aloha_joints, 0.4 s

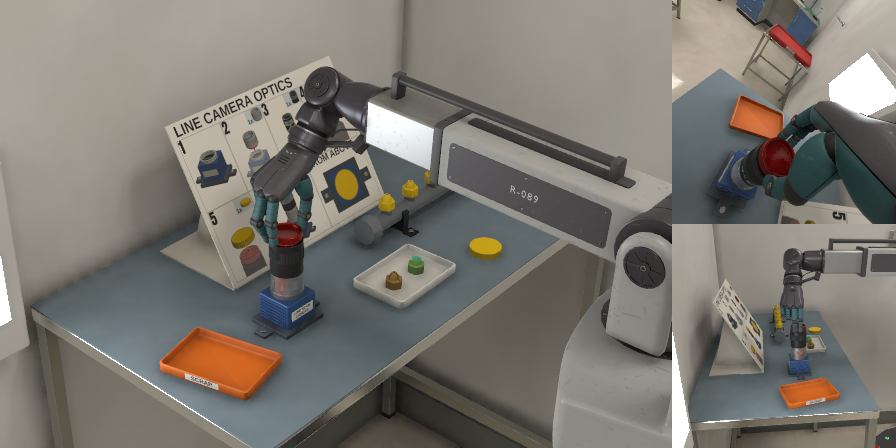R joints 12 92 112 37 -88 -84, 648 -8 170, 0 0 -100, 30 95 0, 45, tips 15 15 122, 24 76 123, 6 74 123, -8 29 64, -17 31 57. Torso joints 697. Camera -174 1270 1079, 43 -75 -51, -87 -50 1
[0.204, 1.611, 0.112, 0.645, -1.538, -1.465, 0.49, 0.015, 0.015, 0.122, 0.024, 0.076, 0.123, 0.006, 0.074, 0.123, -0.008, 0.029, 0.064, -0.017, 0.031, 0.057, 0.697]

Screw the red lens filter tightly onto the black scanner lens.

[0.204, 1.605, 0.111, 0.644, -1.526, -1.458, 0.33, 0.016, 0.028, 0.120, 0.023, 0.068, 0.122, 0.006, 0.067, 0.121, -0.009, 0.029, 0.063, -0.017, 0.031, 0.057, 0.696]
